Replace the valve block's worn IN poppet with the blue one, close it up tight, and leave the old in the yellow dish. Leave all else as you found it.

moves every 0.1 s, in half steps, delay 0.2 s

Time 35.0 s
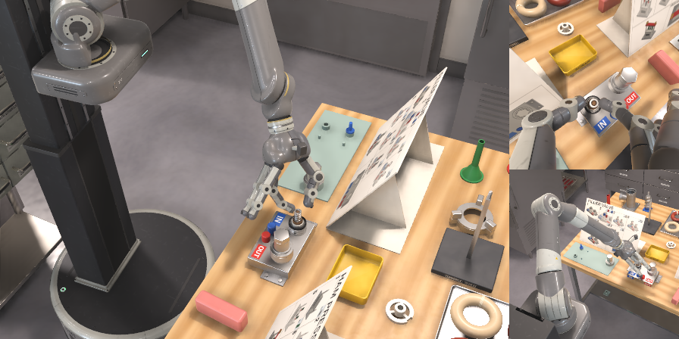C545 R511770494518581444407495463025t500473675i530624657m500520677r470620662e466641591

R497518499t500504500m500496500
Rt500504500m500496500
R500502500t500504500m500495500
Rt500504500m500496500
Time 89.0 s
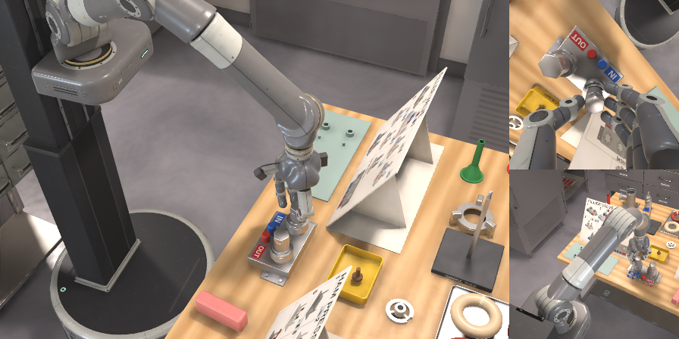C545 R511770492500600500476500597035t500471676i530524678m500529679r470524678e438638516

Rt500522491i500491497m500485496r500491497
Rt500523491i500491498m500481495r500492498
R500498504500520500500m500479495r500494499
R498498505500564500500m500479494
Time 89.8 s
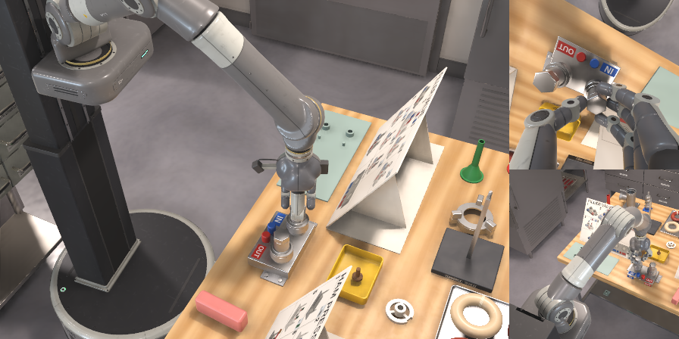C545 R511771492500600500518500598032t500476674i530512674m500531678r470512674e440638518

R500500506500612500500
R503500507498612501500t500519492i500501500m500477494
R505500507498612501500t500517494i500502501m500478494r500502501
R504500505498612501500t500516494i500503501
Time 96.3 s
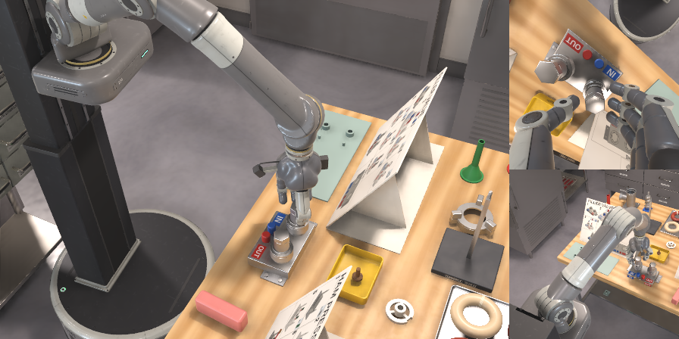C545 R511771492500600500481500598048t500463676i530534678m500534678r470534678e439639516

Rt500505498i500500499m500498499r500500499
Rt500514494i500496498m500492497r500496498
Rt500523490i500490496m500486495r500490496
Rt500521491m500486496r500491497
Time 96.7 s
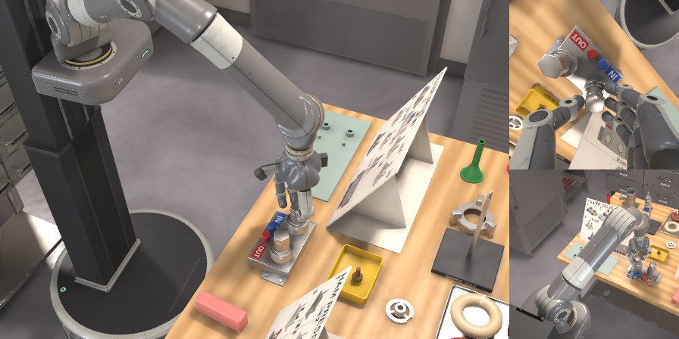C545 R511771492500600500476500597035t500471676i530526678m500530678r470527678e439639516

Rt500522492i500491498m500482496r500491498
R500498504500516500500i500494499m500480495
R497498503500560500500t500521492r500496500
R497498503500594500500t500521492i500497500m500478495r500497500
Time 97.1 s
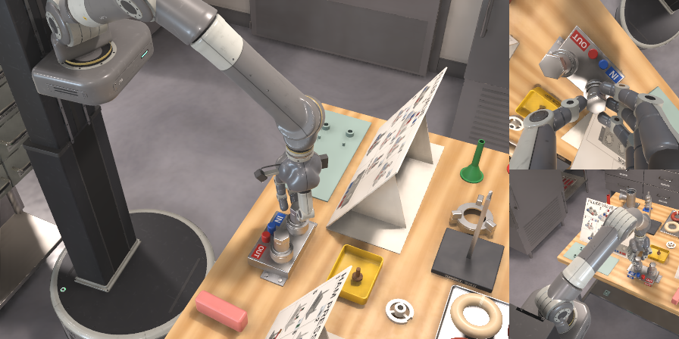C545 R511771492500600500476500597032t500475674i530516674m500531678r470517674e439639516

R498498505498606501500t500522492i500498500m500477494r500497500
R496498506498610501500i500498500
R498500505500612500500i500498499m500476493
R498500507500612500500
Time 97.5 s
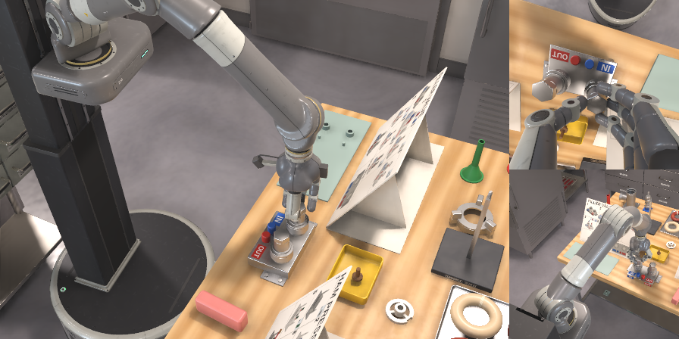C545 R511771492500600500536500593032t500476675i530512674m500531678r470513674e441637520

R498500507498612501500t500522491i500498500m500474493r500498500
R500500506498614501500
R500500506498614501500
R502500506501612502500
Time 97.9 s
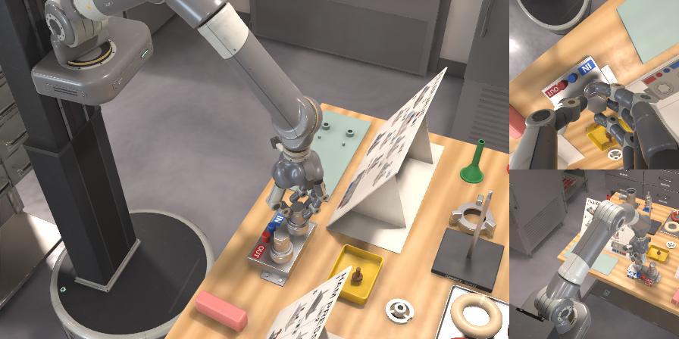C545 R510771492500600500594500534032t500477675i530510673m500532679r470511674e445635527

R504500505501612502500
R504500505500612500500
R504500505500614500500
R505500502501612502500
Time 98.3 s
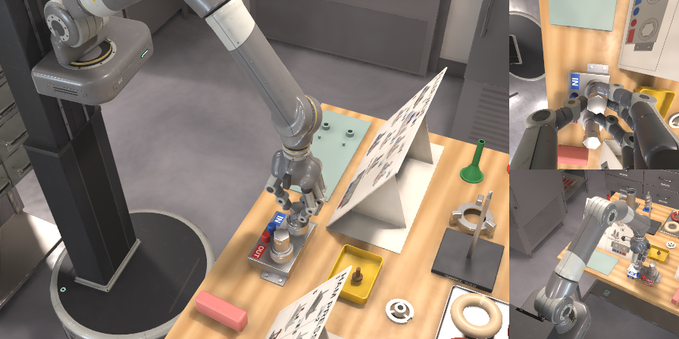C545 R510771493500600500586500450032t500477675i530509674m500532679r470510674e451634535

R505500502501612502500t500522491i500499500m500472492r500499500
R504500500501612502500
R504500499501612502500
R503500497500612500500
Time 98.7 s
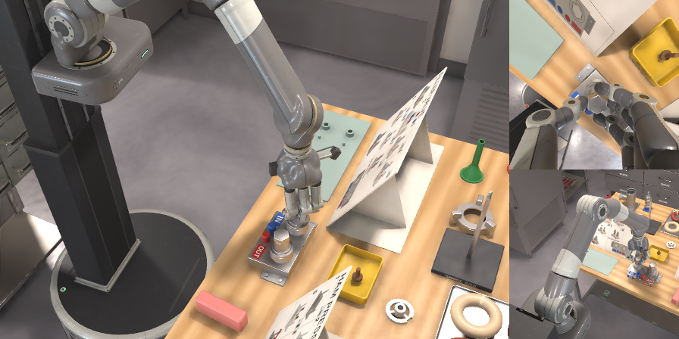C545 R511771494500600500516500401032t500477675i530509674m500532679r470510674e456636544

R503500497500612500500
R500500496500610500500
R500500496500610500500
R499500496500612500500
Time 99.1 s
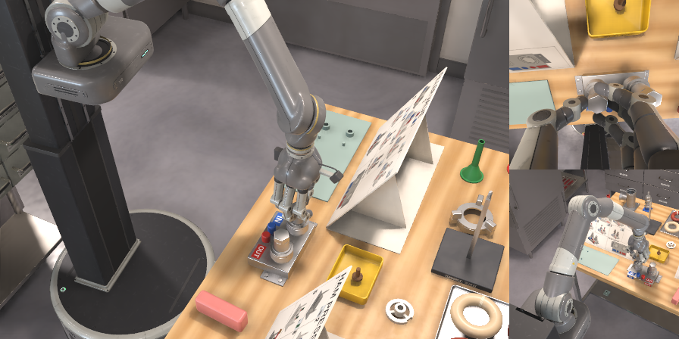C545 R512771494500600500435500424032t500478675i530508674m500532679r470509674e462640553

R498500494500612500500
R496500495499612498500
R495500498499612498500
R495500498500606500500m500471491
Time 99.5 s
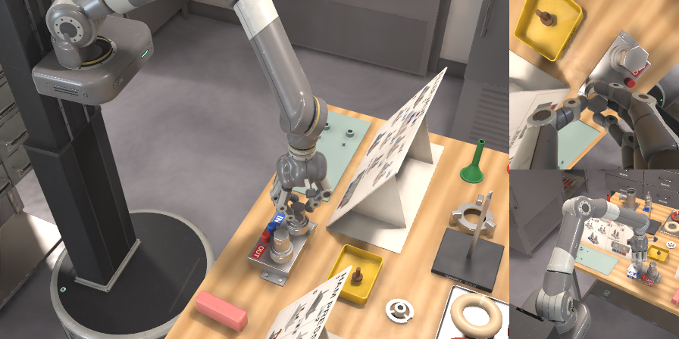C545 R512771493499600500400499501032t500478675i530508674m500532679r470509674e468646561

R496500500500582500500
R496500500500558500500
R496500501500550500500
R496500501499548498500
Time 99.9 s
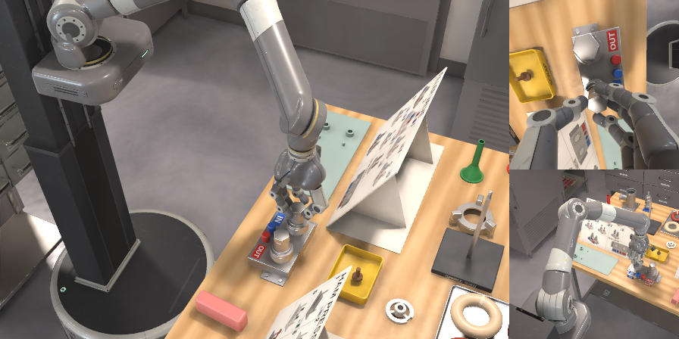C545 R512771492500600500428500570032t500477675i530508674m500532679r470509674e472652567

R494500500499548498500
R492500501500544500500i500499500m500470491
R494502502500526500500
hold
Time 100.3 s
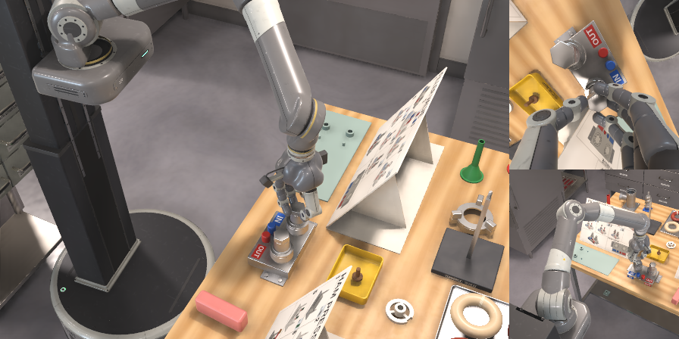C545 R512771492500600500459500591032t500477675i530507673m500532679r470509674e473656570

R494502502
hold
hold
R500500500
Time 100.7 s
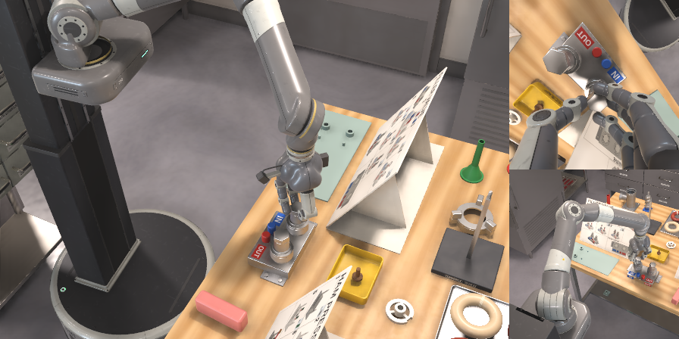C545 R512771492501600500469500595031t500477675i530507673m500532679r470509674e474657571

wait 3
R496500501t500518494m500479494
R494502502500502500500t500507498m500490498
Rt500499500i500501500m500501500r500501500
R494502502t500498500i500502500m500502500r500502500
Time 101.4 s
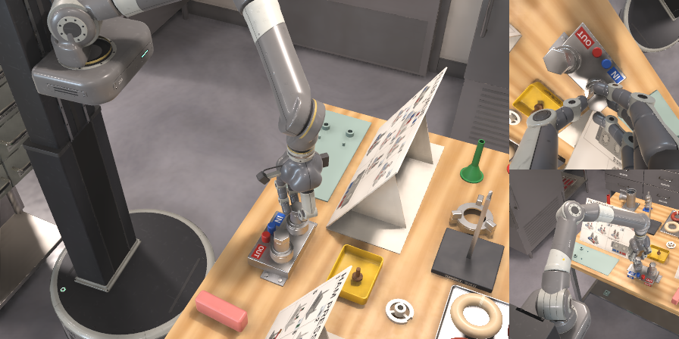C545 R512771492500600500469500595032t500478675i530507674m500532679r470509674e474657571

Rt500497499i500504500m500503500r500504500
R496498501t500497500i500505501m500504500r500505501
R498472501t500489500i500520503m500509499r500518503
R496442501497496499500t500484500i500522504r500522504
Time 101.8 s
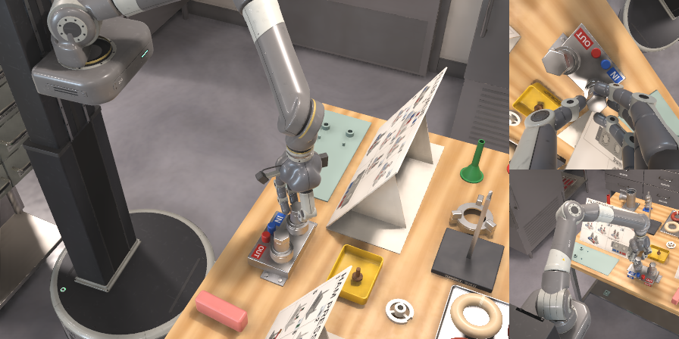C545 R512771492500600500470500595038t500474676i530509674m500535680r470511674e474657571

R483422511493478492500t500487500i500522503m500504499r500520503
R468418523485458484500t500494500i500514502m500498499r500513501
R458428530480448482500m500495499
R456444530478446483500r500503500
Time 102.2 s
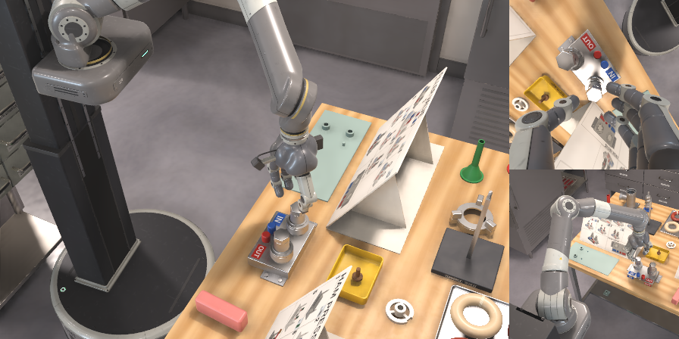C545 R509758493505600496459506591058t500460676i530531677m500542679r470532678e470647575

R464458527479452485500i500502500
R471470520481464490500
R481480512488476496500
R490488508493486498500
